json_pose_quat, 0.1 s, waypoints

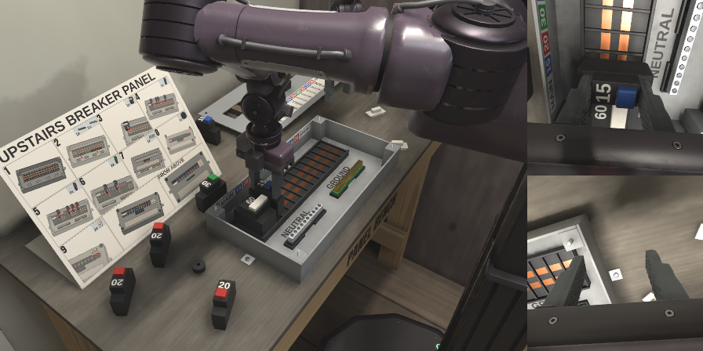R 363 -341 944, 0 0 -100, -38 -93 0, 60. L 387 41 916, -2 0 -100, -98 18 2, 43. Base. Camera 66 693 1572, 34 -68 -65, -90 -44 -1
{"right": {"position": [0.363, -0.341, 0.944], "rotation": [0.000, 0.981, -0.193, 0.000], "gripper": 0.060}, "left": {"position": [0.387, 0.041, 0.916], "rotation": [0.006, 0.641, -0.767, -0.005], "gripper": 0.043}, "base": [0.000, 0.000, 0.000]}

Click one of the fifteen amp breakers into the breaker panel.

{"right": {"position": [0.364, -0.342, 0.944], "rotation": [0.000, 0.982, -0.190, 0.000]}, "left": {"position": [0.392, 0.041, 0.909], "rotation": [0.021, 0.641, -0.767, -0.025], "gripper": 0.034}}
